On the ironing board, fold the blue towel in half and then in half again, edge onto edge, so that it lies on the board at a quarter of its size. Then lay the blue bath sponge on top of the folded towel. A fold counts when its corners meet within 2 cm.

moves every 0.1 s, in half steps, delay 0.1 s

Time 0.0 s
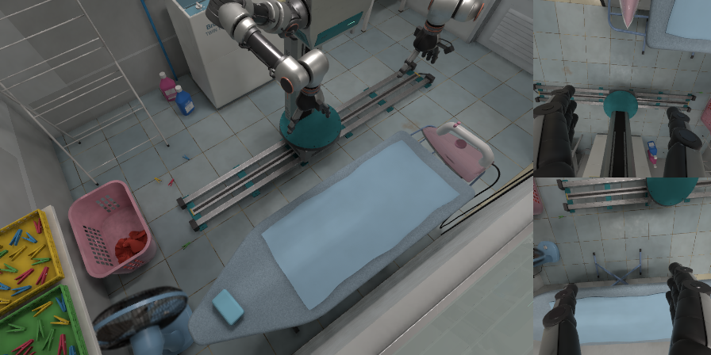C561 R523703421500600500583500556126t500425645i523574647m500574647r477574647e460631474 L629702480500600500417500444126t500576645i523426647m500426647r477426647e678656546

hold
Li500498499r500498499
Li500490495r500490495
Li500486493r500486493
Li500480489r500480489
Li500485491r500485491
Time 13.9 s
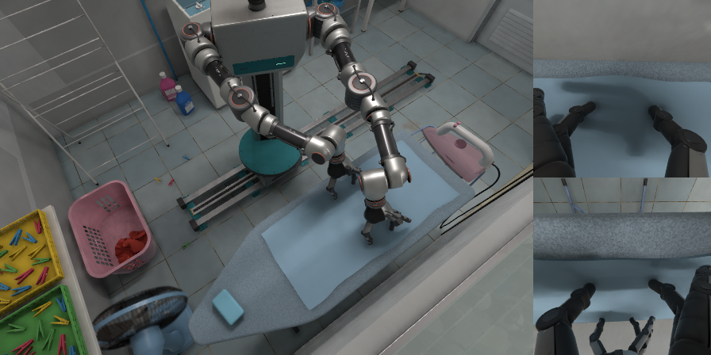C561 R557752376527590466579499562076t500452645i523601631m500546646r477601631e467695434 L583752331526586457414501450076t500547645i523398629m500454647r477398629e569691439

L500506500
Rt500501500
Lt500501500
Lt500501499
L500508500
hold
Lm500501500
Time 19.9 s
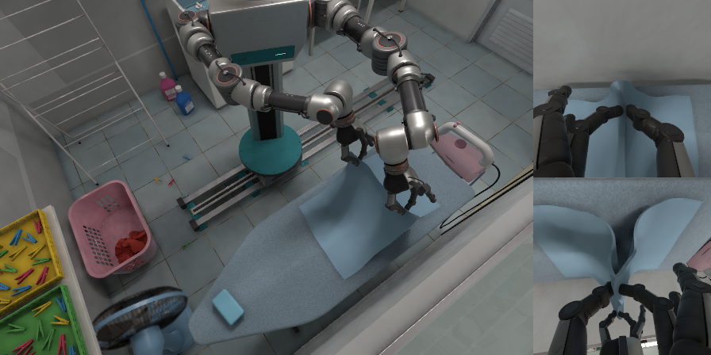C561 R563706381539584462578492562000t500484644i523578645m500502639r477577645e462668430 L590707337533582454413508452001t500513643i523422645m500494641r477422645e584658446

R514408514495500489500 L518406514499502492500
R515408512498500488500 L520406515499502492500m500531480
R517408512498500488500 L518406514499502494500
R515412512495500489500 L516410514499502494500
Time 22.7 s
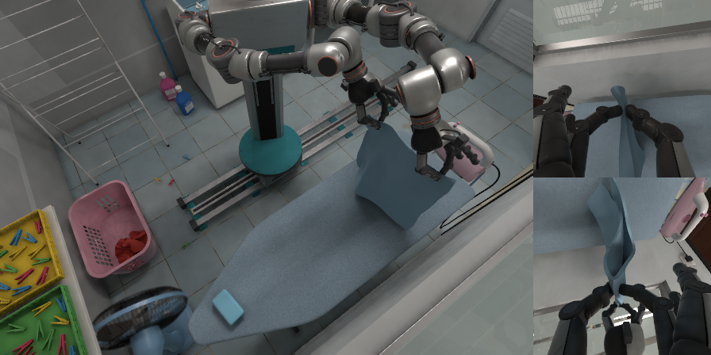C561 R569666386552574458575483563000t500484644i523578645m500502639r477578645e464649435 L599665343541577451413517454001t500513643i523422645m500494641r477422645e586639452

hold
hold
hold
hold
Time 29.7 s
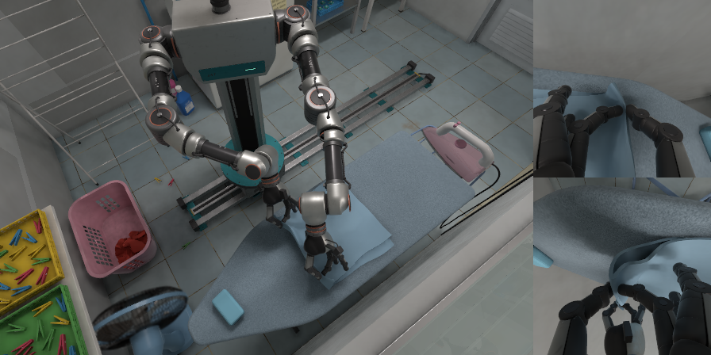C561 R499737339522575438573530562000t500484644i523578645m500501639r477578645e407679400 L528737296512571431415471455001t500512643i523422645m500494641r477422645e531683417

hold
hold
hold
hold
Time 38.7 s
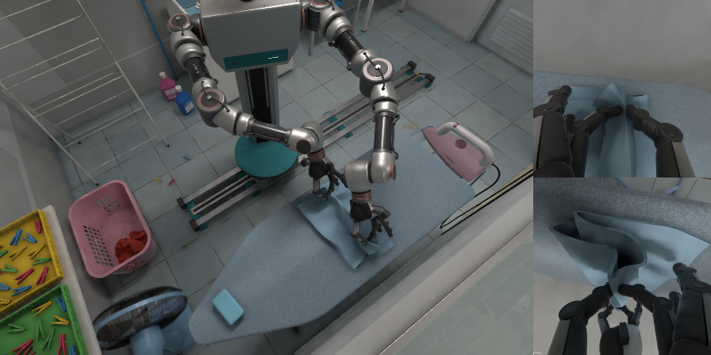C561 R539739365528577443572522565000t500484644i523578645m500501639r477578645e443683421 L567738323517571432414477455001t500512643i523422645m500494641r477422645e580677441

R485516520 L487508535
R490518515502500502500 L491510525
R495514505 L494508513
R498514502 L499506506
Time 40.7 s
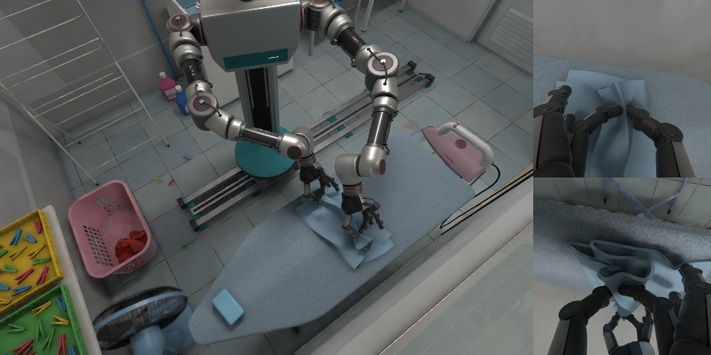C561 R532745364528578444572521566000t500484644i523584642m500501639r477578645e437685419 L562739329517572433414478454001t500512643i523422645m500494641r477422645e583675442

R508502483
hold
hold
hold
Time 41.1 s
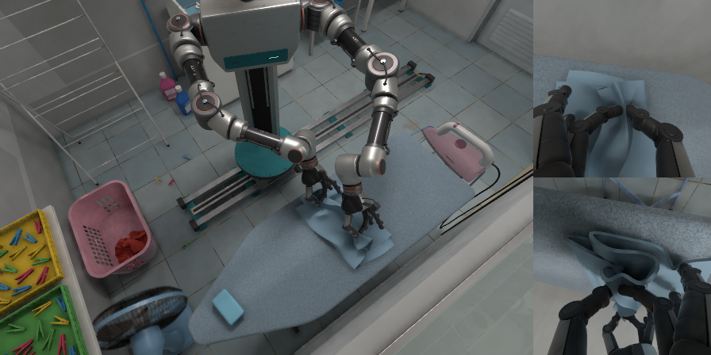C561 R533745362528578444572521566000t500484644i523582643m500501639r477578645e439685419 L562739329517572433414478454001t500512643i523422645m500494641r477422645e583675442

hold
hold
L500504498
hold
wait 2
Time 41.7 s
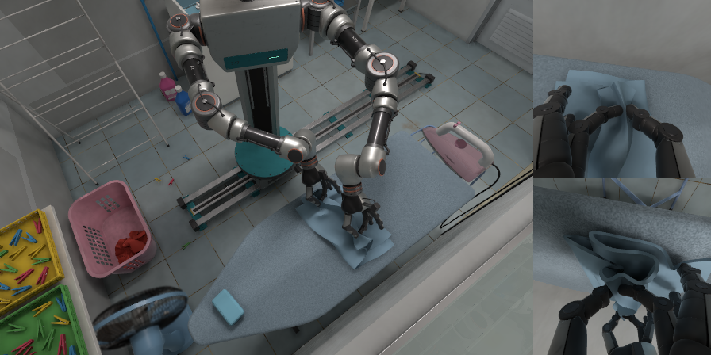C561 R533745362528578444572521566000t500484644i523582643m500501639r477578645e439685419 L562739329517572433414478454001t500512643i523422645m500494641r477422645e583675442

L502512498
R501504494 L502522498
R501506494 L500524500502502500500
R501506496 L500520500
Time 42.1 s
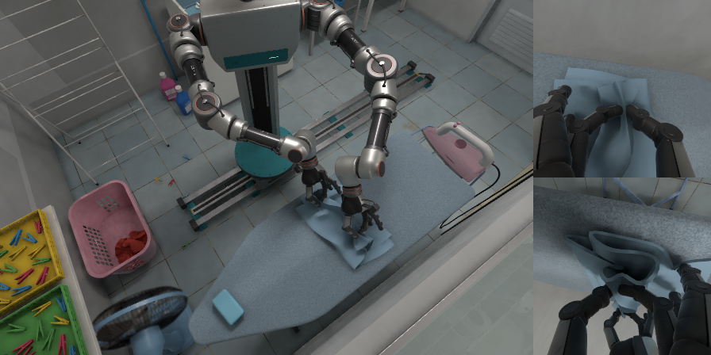C561 R534745361528578444572521566000t500484644i523582643m500501639r477578645e440685420 L562742329517572433414478454001t500512643i523422645m500494641r477422645e582676442

L500516498500500500500
L500512498
L501512492
L502510486
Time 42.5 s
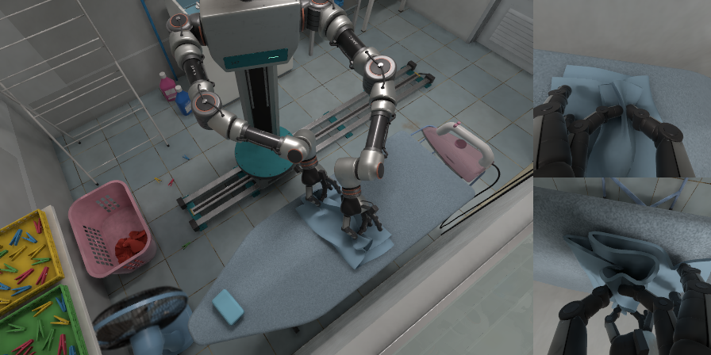C561 R533745362528578444572521566000t500484644i523582643m500501639r477578645e440686420 L562744329517572433413479455001t500512643i523422645m500494641r477422645e582678442

L504508482
L507510479
L507508479
L505508480
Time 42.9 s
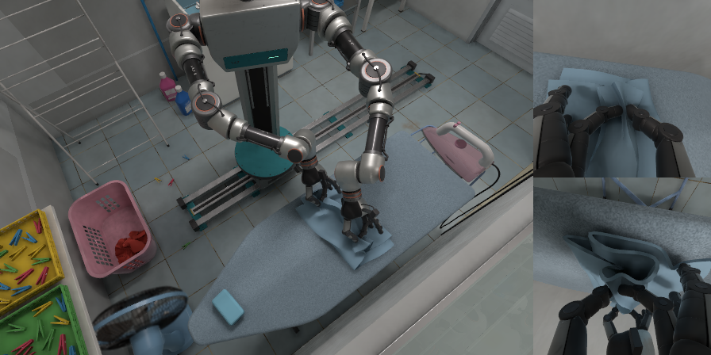C561 R533745362528578444572521566000t500484644i523582643m500501639r477578645e440686420 L562744327518573434414479454001t500512643i523422645m500494641r477419643e578679440

L503508480
L505508480
Lr500504502
hold
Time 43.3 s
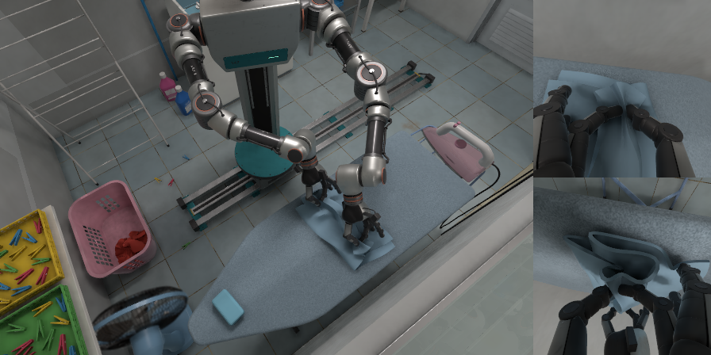C561 R534745362528578444573521566000t500484644i523582643m500501639r477578645e440686420 L562744323518573434414479454001t500512643i523422645m500494641r477417642e575681439

hold
hold
L504508486
L505508480
L505508478
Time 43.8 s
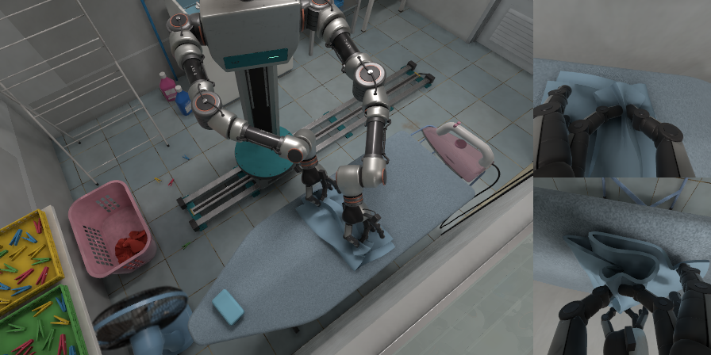C561 R534745362528578444573521565000t500484644i523581643m500501639r477578645e440686420 L562744322518573434414479454001t500512643i523422645m500494641r477416642e573681438

L503508478r500505503
L503508478
L503508478r500505503
L505506478r500506503
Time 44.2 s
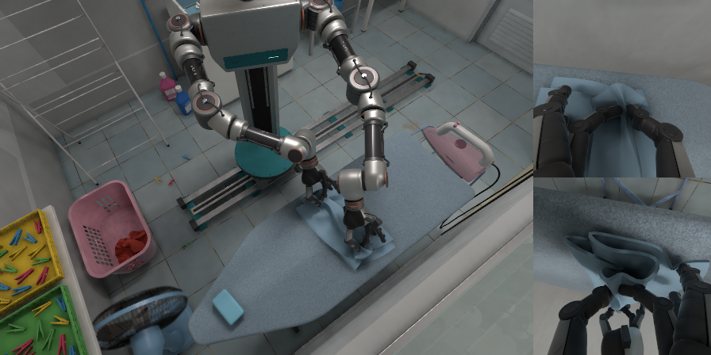C561 R534745362528578444573521566000t500484644i523581643m500501639r477578645e440686420 L563744319518573434414479454001t500512643i523422645m500494641r477414641e568683437

L505506480
L504498488
L502486498r500506503
L501482510r500506503
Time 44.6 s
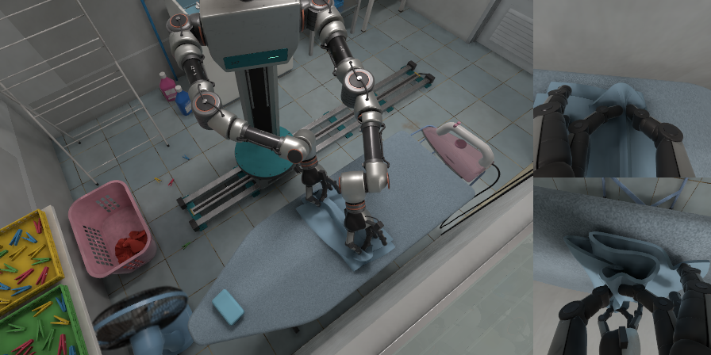C561 R534745361528578444572521566000t500484644i523582643m500501639r477578645e440686420 L563743317517573434414479454001t500512643i523422645m500494641r477417642e564684435

L501484522r500504502
L501490536
L499498542
L497508538
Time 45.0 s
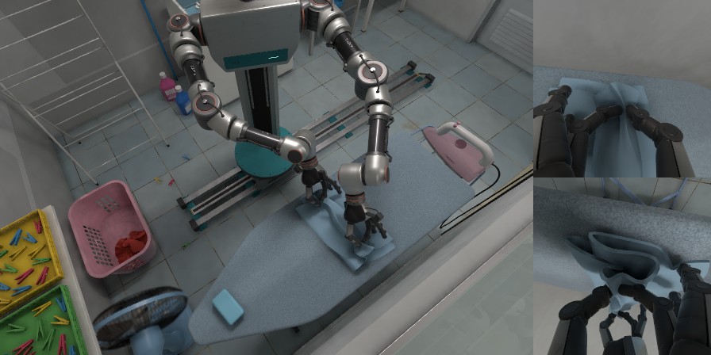C561 R534745361528578444572521566000t500484644i523582643m500501639r477578645e439686420 L563740323517572433414478455001t500512643i523422645m500494641r477422645e575679439

L498514528
L498518516
L499520506
L500518500
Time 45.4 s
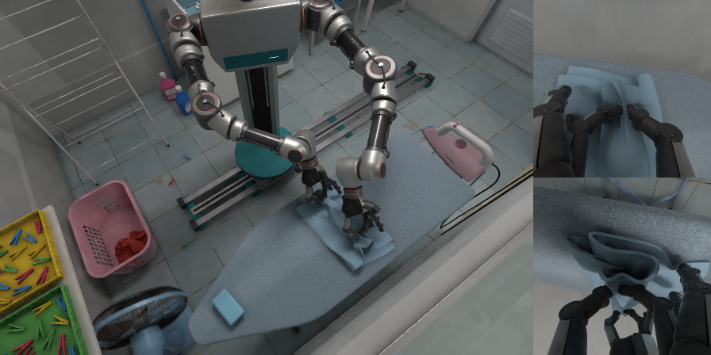C561 R534745362528578444572521566000t500484644i523581643m500501639r477578645e439686420 L562743328517572433414478455001t500512643i523422645m500494641r477422645e582677442

L500512498
L501510492
L502510484
L505510478
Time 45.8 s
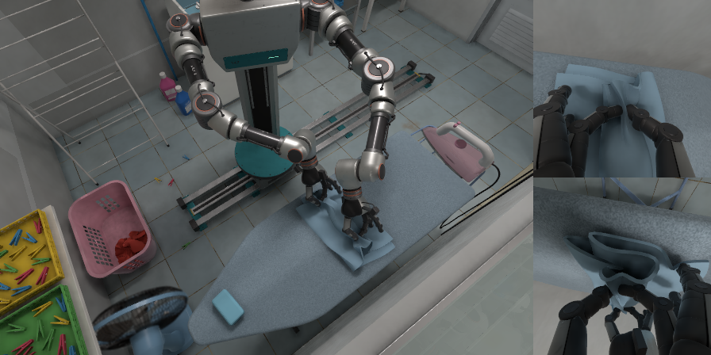C561 R534745362528578444573521566000t500484644i523581643m500501639r477578645e440686420 L562744328517572433414479454001t500512643i523422645m500494641r477421644e580678441

L507508477
L505508476
L505508474
L505508474
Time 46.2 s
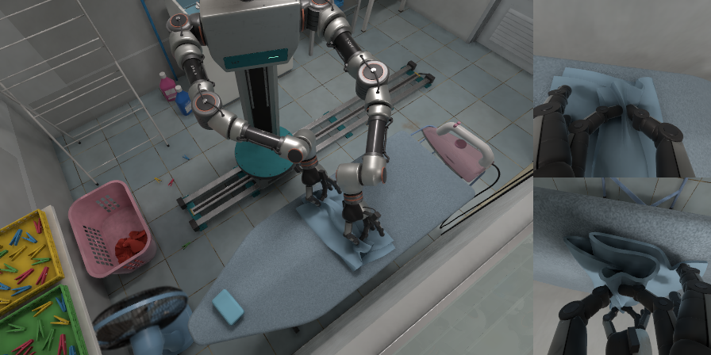C561 R534745362528578444573521565000t500484644i523581643m500501639r477578645e440686420 L563744324518573434414479454001t500512643i523422645m500494641r477417642e576680439

L505508474
L505508474
L503508476
L505506476r500506503
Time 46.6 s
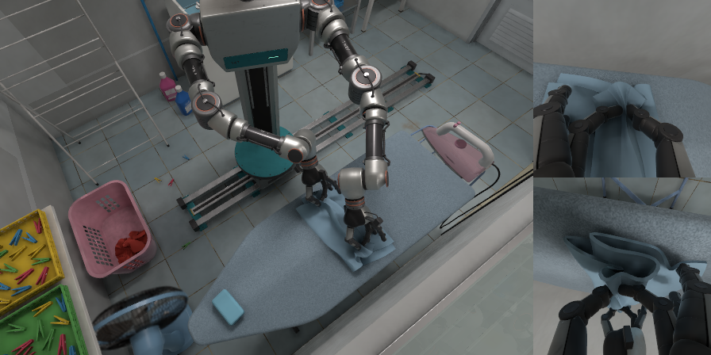C561 R534745362528578444573521565000t500484644i523581644m500501639r477578645e440686420 L563744320518573434414479453001t500512643i523422645m500494641r477416642e570683437

L505506476r500506503
L504498484
L503488492
L502482496
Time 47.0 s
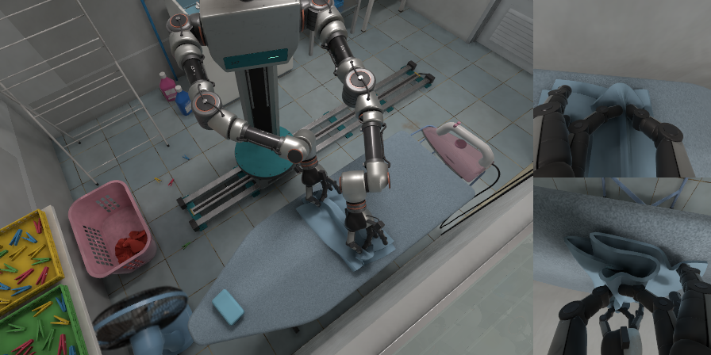C561 R534745361528578444573521565000t500484644i523581643m500501639r477578645e440686420 L564743317517573434414479454001t500512643i523422645m500494641r477418643e565684436

L504480502r500503502
L502486502
hold
hold
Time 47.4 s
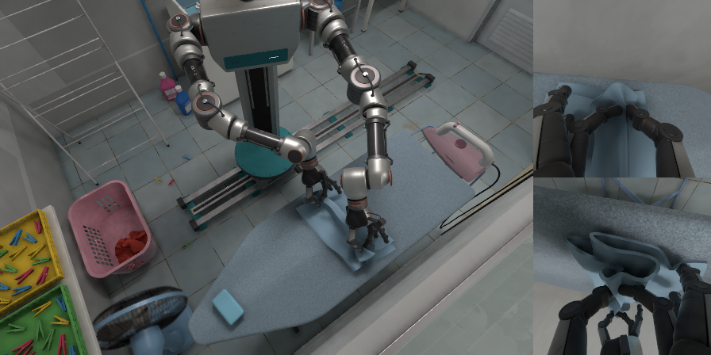C561 R534745361528578444573521566000t500484644i523581643m500501639r477578645e440686420 L564740318517572433414478455001t500512643i523422645m500494641r477422645e569682436

hold
hold
L498500512
L495502524
L494502533
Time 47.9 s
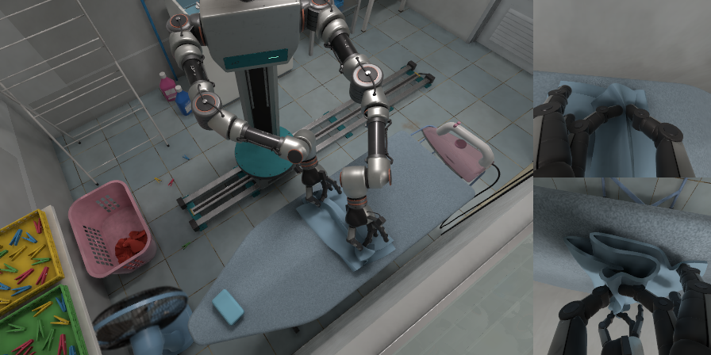C561 R534745361528578444573521566000t500484644i523581643m500501639r477578645e440686420 L564740319517572433414478455001t500512643i523422645m500494641r477422645e571681437

L493504539
L495512538e536482515
L496516530e525488511
R501504494 L496518518e511496506
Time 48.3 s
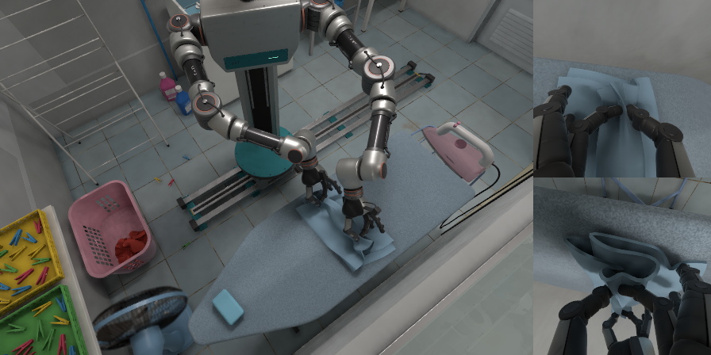C561 R534745361528578444573521566000t500484644i523581643m500501639r477578645e440686420 L562741327517572432414478455001t500512643i523422645m500494641r477422645e580677441

R501504492 L497518506
R503502490 L500516502
R505502491 L500514500
R506502489 L501512492
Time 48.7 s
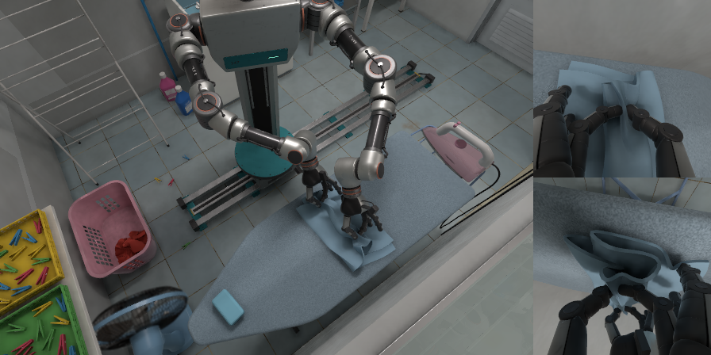C561 R534745361528578444572521566000t500484644i523582643m500501639r477578645e440685420 L562744329517572433413478455001t500512643i523422645m500494641r477422645e582677442

R506502489 L500510486
R506502489 L503510480
R506502489 L505510478
R506502489 L505510478
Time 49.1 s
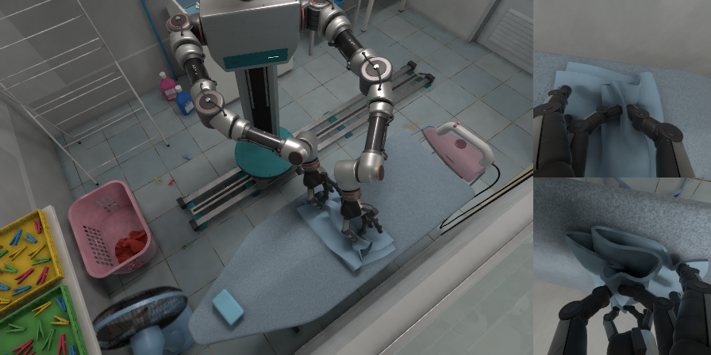C561 R535745359527578444572522566000t500484644i523581644m500501639r477578645e442686421 L562744327518573434414479454001t500512643i523422645m500494641r477419644e579678440

R506504489 L503508476
R506504489 L503508476r500505502
R507504489 L501508476
R507504489 L503508476
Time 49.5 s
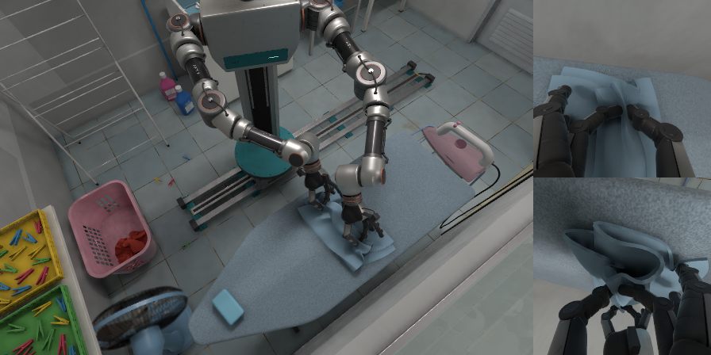C561 R536745357527578444572522565000t500484644i523580644m500501639r477578645e444686421 L562744323518573434414479454001t500512643i523422645m500494641r477416642e574680438

R505502491 L503508476
R504504488 L501506476r500506503
R506504489 L501508478
R505504491 L501508478
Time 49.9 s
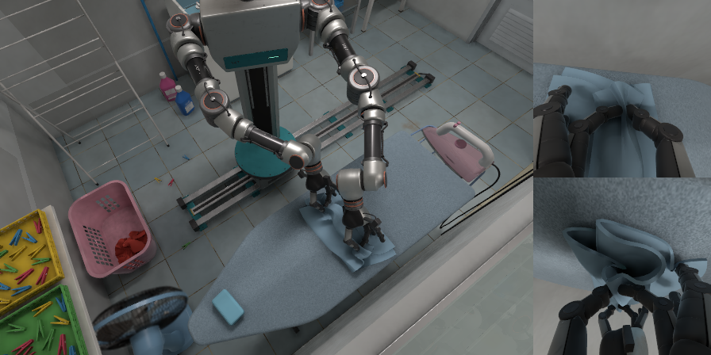C561 R537745355527578444572522565000t500484644i523580644m500501639r477578645e446686422 L562744319518573434414479454001t500512643i523422645m500494641r477415641e568682437

R505502491 L503506480r500506503
R505498495 L502498486r500506503
R502492498 L501490494
R499482504 L502482500
